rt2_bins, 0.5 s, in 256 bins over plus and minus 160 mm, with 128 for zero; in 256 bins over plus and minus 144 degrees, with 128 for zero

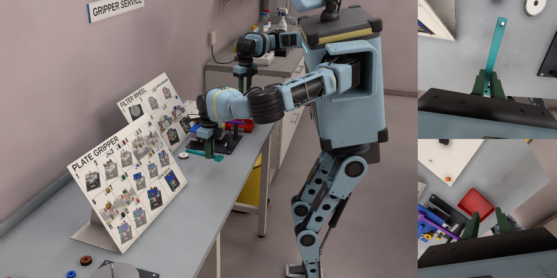R 346 -266 171, 0 0 -100, -74 -68 0, 35. L 470 233 87, 0 0 -100, -39 -92 0, 13. Base. Camera 336 1596 828, 9 -89 -44, -100 -9 -1

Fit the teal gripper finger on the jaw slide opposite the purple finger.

0 128 128 128 128 128 128 173 125 97 149 128 128 165 254 128 128 128
